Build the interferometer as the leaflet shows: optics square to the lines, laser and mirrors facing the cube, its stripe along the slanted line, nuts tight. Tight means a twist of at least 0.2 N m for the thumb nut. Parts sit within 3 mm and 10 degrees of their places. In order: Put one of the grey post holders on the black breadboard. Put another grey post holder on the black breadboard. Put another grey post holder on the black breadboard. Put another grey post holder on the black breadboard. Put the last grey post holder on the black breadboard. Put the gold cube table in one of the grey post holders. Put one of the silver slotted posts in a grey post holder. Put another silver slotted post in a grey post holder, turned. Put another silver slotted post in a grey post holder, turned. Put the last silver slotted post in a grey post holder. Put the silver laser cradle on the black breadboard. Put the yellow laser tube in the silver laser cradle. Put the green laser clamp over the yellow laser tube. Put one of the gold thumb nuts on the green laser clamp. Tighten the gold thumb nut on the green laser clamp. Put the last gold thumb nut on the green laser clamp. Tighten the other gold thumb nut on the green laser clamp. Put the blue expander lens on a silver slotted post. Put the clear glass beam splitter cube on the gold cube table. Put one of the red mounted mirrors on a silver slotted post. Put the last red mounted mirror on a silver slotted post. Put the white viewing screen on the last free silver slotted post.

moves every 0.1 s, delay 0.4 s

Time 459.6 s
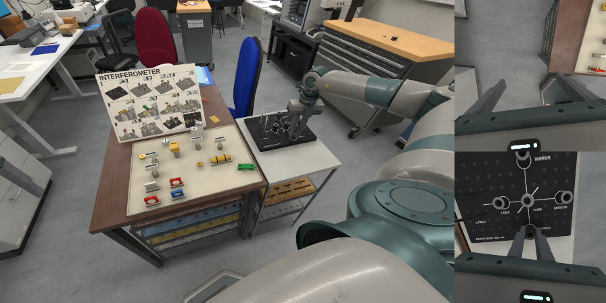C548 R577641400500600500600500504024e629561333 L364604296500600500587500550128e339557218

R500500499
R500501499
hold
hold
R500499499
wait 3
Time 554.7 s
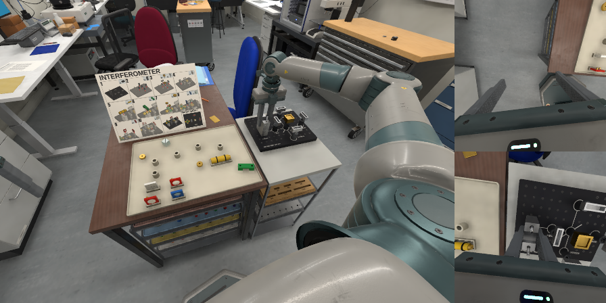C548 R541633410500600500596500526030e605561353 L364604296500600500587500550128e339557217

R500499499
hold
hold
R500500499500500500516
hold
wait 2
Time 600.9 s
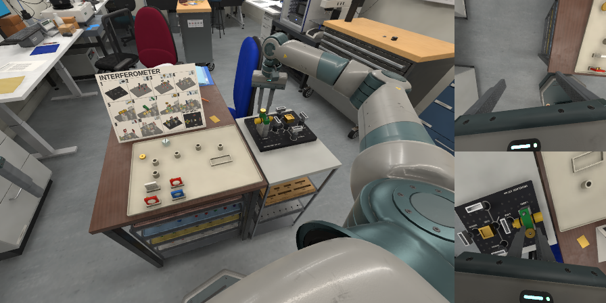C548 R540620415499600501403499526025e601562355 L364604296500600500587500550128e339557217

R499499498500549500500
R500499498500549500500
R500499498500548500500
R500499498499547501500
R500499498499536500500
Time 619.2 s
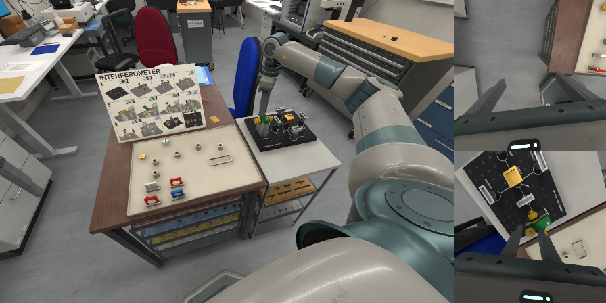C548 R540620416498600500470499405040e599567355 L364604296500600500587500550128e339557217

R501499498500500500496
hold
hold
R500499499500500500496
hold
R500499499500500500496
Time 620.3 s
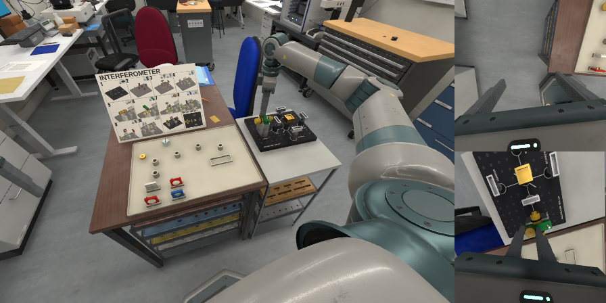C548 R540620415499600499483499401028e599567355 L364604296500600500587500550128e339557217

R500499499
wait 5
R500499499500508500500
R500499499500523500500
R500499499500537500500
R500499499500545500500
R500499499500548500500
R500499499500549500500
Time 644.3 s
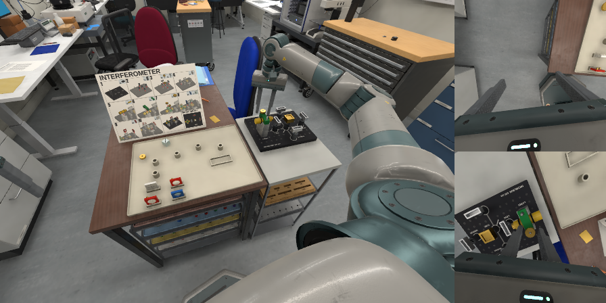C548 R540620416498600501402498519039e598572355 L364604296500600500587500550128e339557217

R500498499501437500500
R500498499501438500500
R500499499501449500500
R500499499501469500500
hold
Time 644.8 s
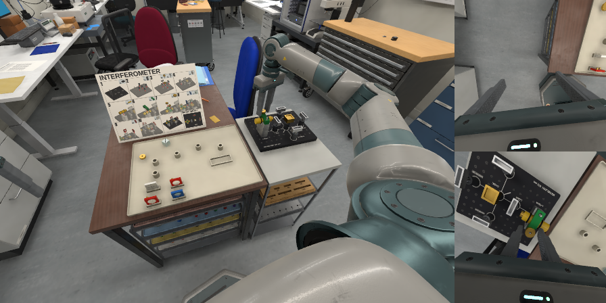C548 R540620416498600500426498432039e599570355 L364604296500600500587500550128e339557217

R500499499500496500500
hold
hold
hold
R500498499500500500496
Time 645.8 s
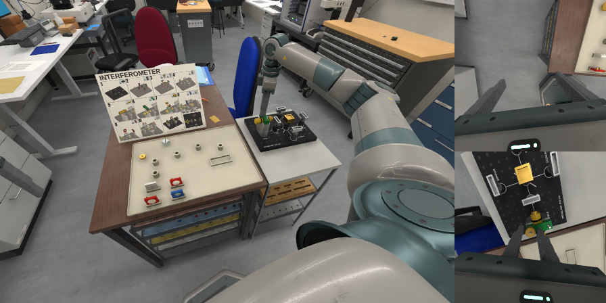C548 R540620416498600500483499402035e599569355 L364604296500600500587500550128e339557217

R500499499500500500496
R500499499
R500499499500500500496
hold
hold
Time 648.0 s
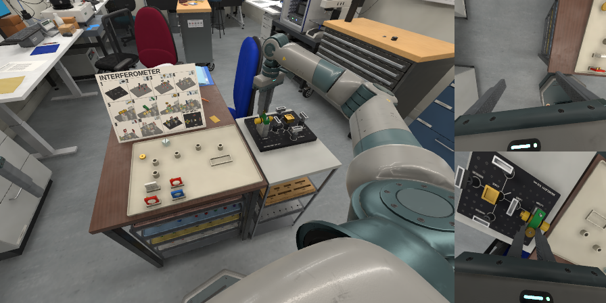C548 R540620416498600500412499453025e598571355 L364604296500600500587500550128e339557217

R500499499499550501500
R500499499499550501500
R500499499499550501500
R500499499499550500500
R500499499499550500500
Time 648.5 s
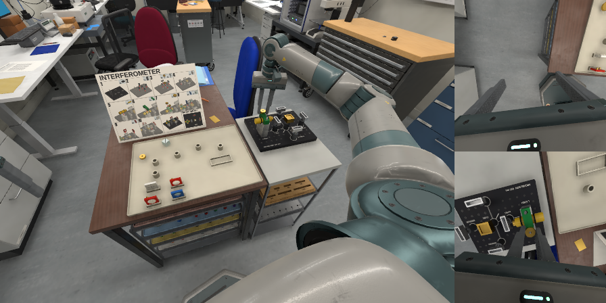C548 R540620416498600501402498518025e598572355 L364604296500600500587500550128e339557217

R500499499499550500500
R500499499500550500500
R500499499500550500500
R500499499499550500500
R500499499499541500500
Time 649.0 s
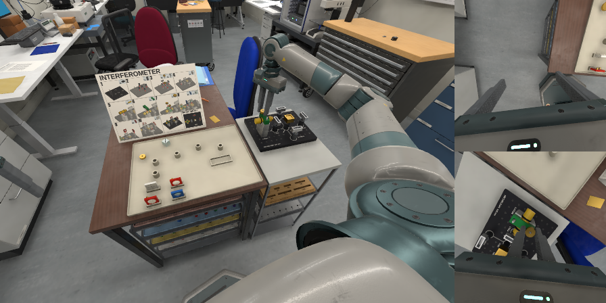C548 R540620416498600501440498580025e598574355 L364604296500600500587500550128e339557217

R500499499500526500500
R500499499500511500500
hold
hold
R500499499500500500515
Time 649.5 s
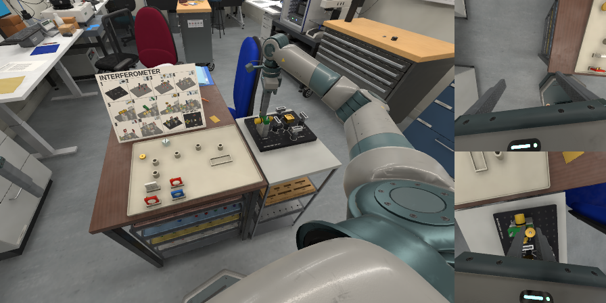C548 R540620415499600501508499600025e597576355 L364604296500600500587500550128e339557217

R500499499500500500514
hold
hold
hold
R500498499500489500500
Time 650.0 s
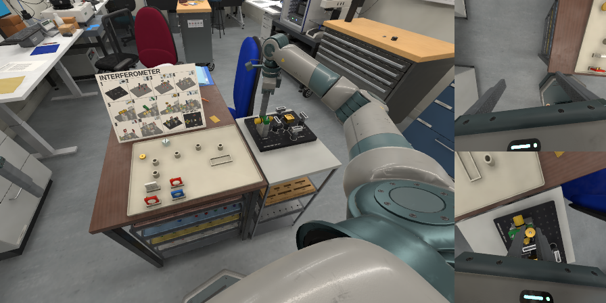C548 R540620415499600501518499598027e596576355 L364604296500600500587500550128e339557217

R500499499501469500500
R501499499501451500500
R501499499501441500500
R500499499501438500500
R500499499501437500500
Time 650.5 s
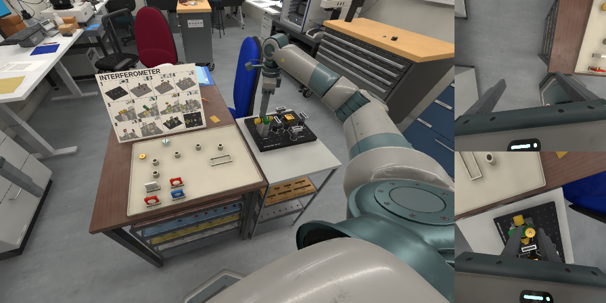C548 R540620415499600501511499599039e596576355 L364604296500600500587500550128e339557217

R499499499501437500500
R500498499501437500500
R500498499501437500500
R500499498501438500500
R500499498502438500500
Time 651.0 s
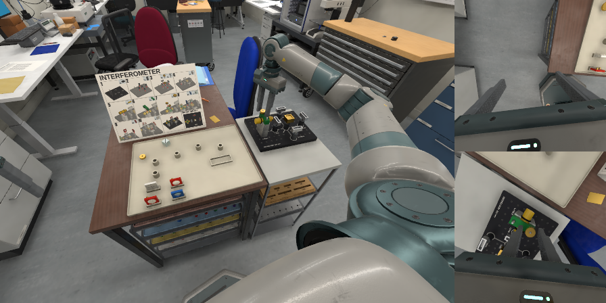C548 R540620415499600501431498573039e598574355 L364604296500600500587500550128e339557217

R500499499502438500500
R500499499501437500500
R500499499501437500500
R500499499501437500500
R500499499501437500500
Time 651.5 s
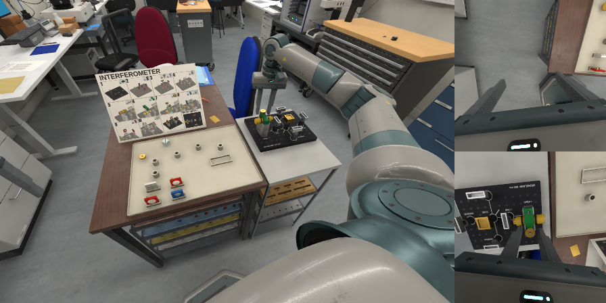C548 R540620415498600501401498488039e599572355 L364604296500600500587500550128e339557217

R500498499501438500500
R500498499501452500500
hold
R500499499500490500500
hold
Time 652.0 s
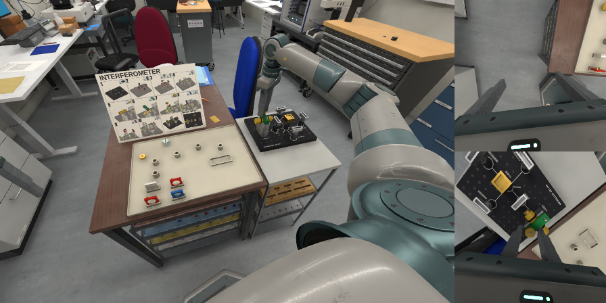C548 R540620416497600500451499413039e599570355 L364604296500600500587500550128e339557217

hold
hold
R500499499500500500496
hold
R500499499500500500496
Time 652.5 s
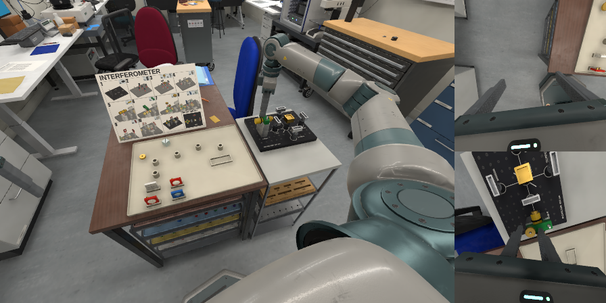C548 R540620416497600500482499402039e599570355 L364604296500600500587500550128e339557217

hold
R500499499500500500496
hold
R500499499500500500496
hold
R500499499501500500496
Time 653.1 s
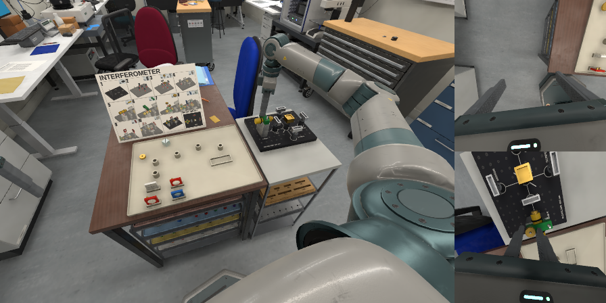C548 R540620416497600500482499402027e599570355 L364604296500600500587500550128e339557217

hold
hold
hold
hold
hold
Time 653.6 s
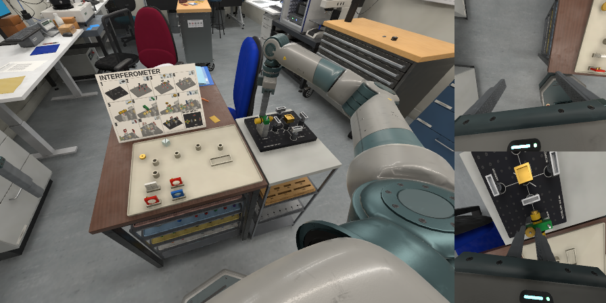C548 R540620416497600499482499402025e599570355 L364604296500600500587500550128e339557217

hold
R500499499500505500500
R500499499500520500500
R500499499499535500500
R500499499499545500500
R500499499499549500500
R500499499499550500500
R500499499499550500500
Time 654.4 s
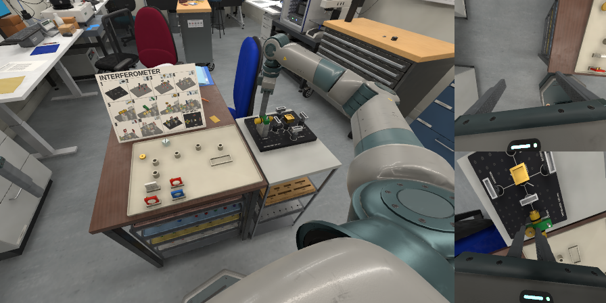C548 R540620416497600500470499405025e599570355 L364604296500600500587500550128e339557217

R500499499499550501500
R500499499500551501500
R500499499500551501500
R500499499499550500500
R500499499499542500500
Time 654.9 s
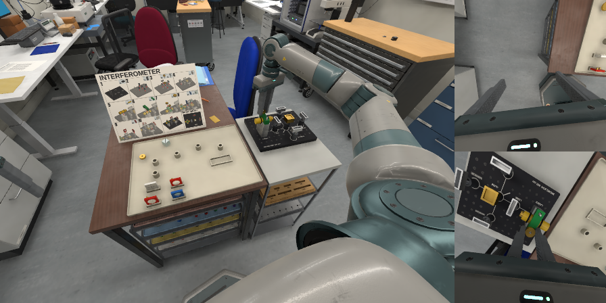C548 R540620416498600500414498448025e599571355 L364604296500600500587500550128e339557217

R500499499499532500500
R500499499500523501500
R500498499500519501500
R500499499500496500500
hold
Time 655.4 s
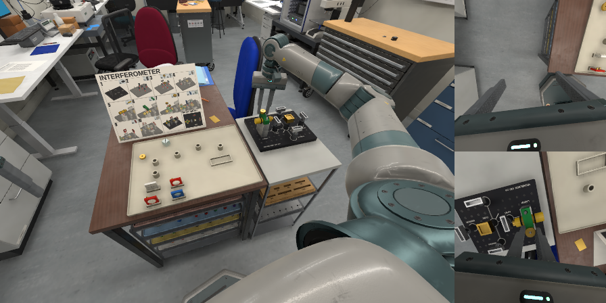C548 R540621416498600501401498516025e598573355 L364604296500600500587500550128e339557217

hold
hold
hold
R500499499500500500514
hold
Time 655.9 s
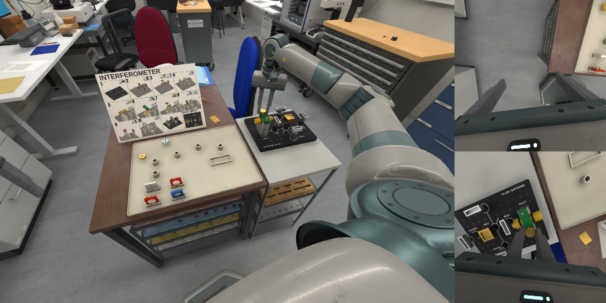C548 R540621416498600501403498524025e598573355 L364604296500600500587500550128e339557217

hold
hold
hold
R501499499500494500500
R500499499501477500500
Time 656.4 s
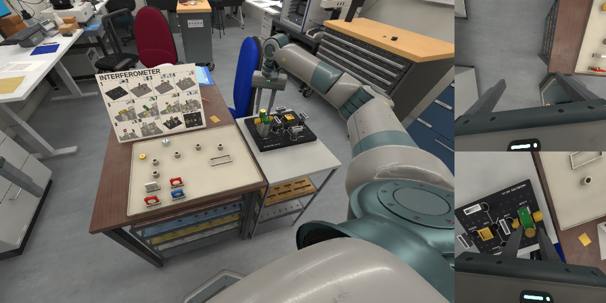C548 R540621416498600501403498523039e598573355 L364604296500600500587500550128e339557217

R500499499501459500500
R500498498501447500500
R501498498501449500500
R501499499501465500500
hold
R500499499500495500500
hold
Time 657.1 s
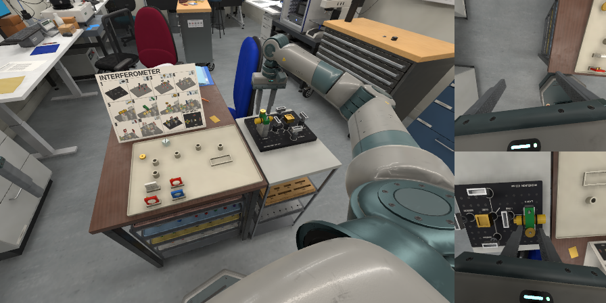C548 R540621416498600501401498484039e598572355 L364604296500600500587500550128e339557217

hold
R500499499500500500461
hold
hold
hold
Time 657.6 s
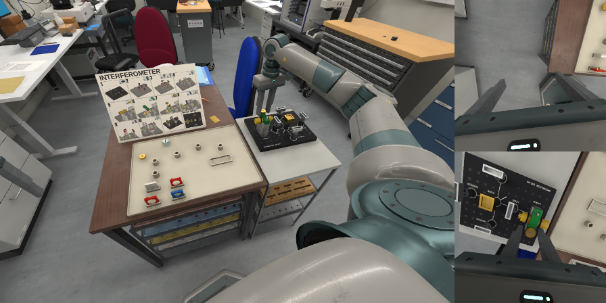C548 R540621416498600501411499455039e599571355 L364604296500600500587500550128e339557217

hold
R500499499
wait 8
R500499499500501500500
R500499499500505500500
R500499499500510500500
R500499499500513500500
R500499499500511500500
R500499499500508500500
R500499499500506500500
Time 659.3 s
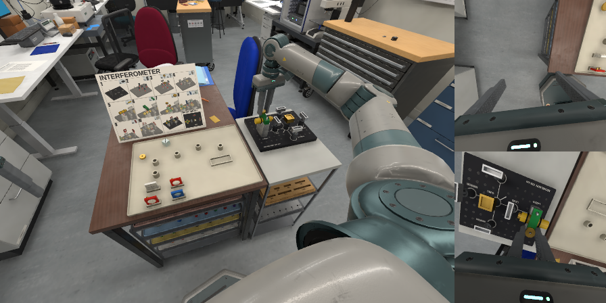C548 R540621416498600501410499457024e599572355 L364604296500600500587500550128e339557217

R500499499500506500500
R500499499500506500500
R500499499500506501500
R500499499500505501500
R500499499500505501500
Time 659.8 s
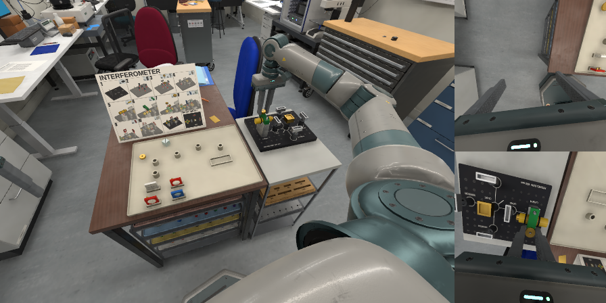C548 R540621416498600501405499468024e598572355 L364604296500600500587500550128e339557217

R500499499500499500500
hold
hold
hold
hold
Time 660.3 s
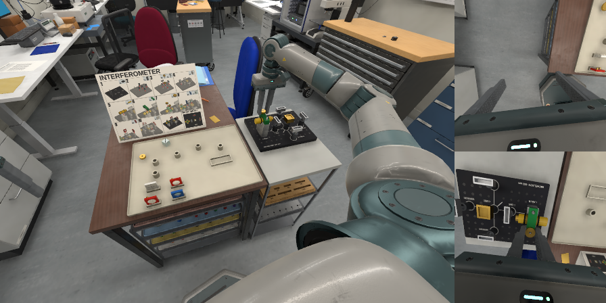C548 R540621416498600501403498474024e599572355 L364604296500600500587500550128e339557217

R500499499500500500514
hold
hold
hold
hold
R500499499500494500500
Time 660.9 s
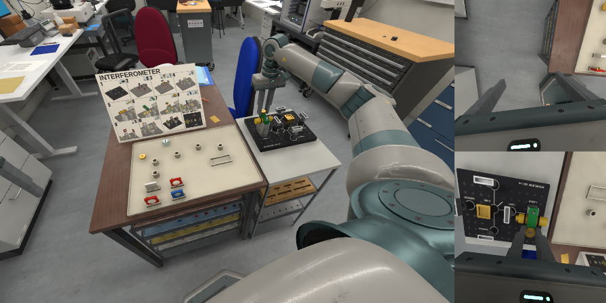C548 R540621416498600501404499473036e598572355 L364604296500600500587500550128e339557217

R501499499501480500500
R501499499501478500500
hold
hold
hold
hold
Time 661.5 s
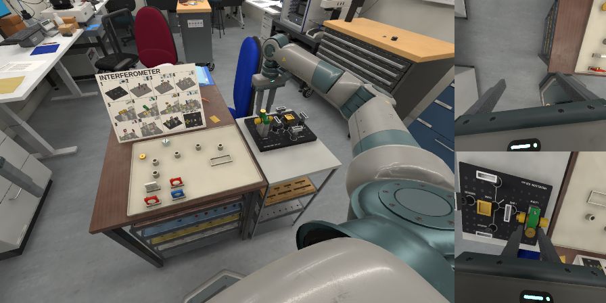C548 R540621416498600501408499461038e598572355 L364604296500600500587500550128e339557217

R500498499500500500462
hold
hold
R500499499
hold
hold
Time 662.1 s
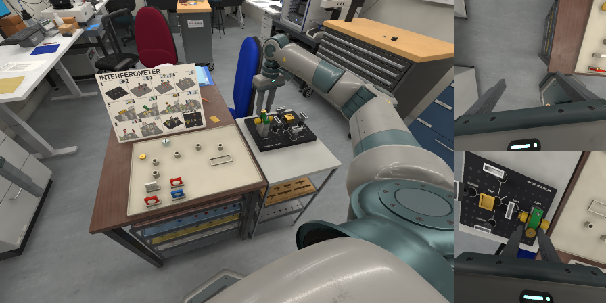C548 R540621416498600501411499454025e599571355 L364604296500600500587500550128e339557217

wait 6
R500499499500501500500
R500499499500505500500
R500499499500509500500
R500499499500513500500
R500499499500514500500
R500499499500514500500
R500499499500514500500
R500499499499514501500
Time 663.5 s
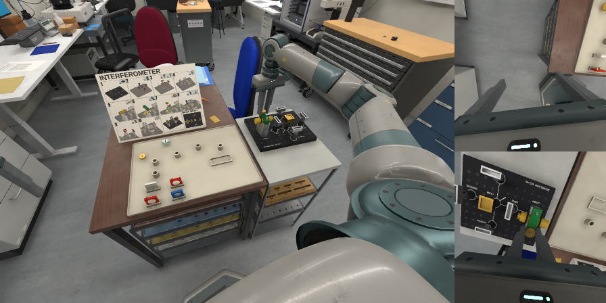C548 R540621416498600501409499459025e599572355 L364604296500600500587500550128e339557217

R500499499499513501500
R500499499500510500500
R500499499500498500500
hold
hold
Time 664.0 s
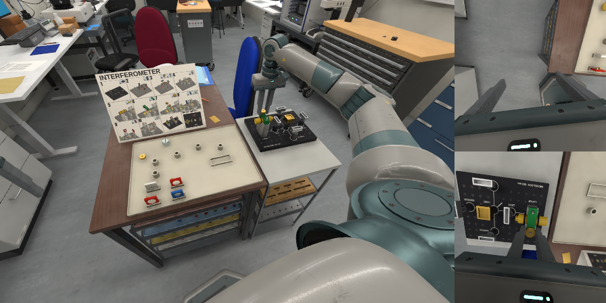C548 R540621416498600501402498480024e598572355 L364604296500600500587500550128e339557217

hold
hold
R500499499501500500515
hold
hold
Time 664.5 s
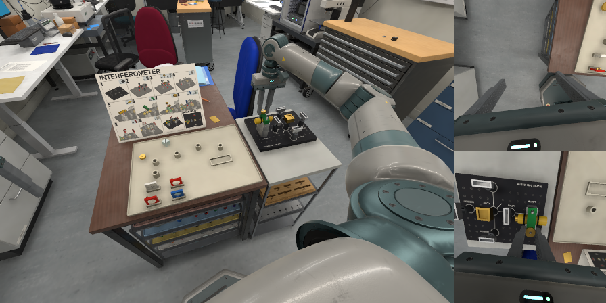C548 R540621416499600500402499478024e598572355 L364604296500600500587500550128e339557217

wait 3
R500498498499500500495
R501497498
R501497498499500499500
hold
R500498498
